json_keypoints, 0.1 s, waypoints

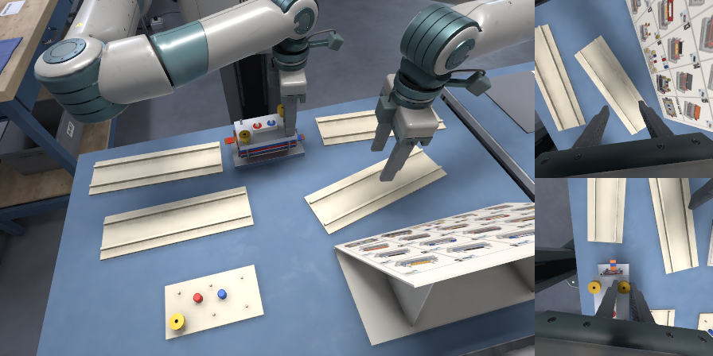R 370 124 116, 0 0 -100, 100 6 0, 26. L 498 312 129, 0 0 -100, 100 2 0, 68. Base. Camera 861 98 603, -57 -4 -82, 0 100 -5
{"right": {"points": [370.0, 124.2, 236.4, 346.9, 122.4, 116.4, 393.1, 125.1, 116.3]}, "left": {"points": [497.9, 311.9, 249.3, 541.8, 312.7, 129.3, 453.9, 311.2, 129.4]}, "base": [0.0, 0.0, 0.000]}

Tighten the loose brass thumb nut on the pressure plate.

{"right": {"points": [369.1, 124.5, 236.5, 361.1, 130.6, 116.5, 376.7, 117.7, 116.5]}, "left": {"points": [496.4, 311.3, 249.1, 541.1, 312.2, 129.4, 453.3, 310.7, 128.8]}, "base": [0.1, -0.2, 0.000]}
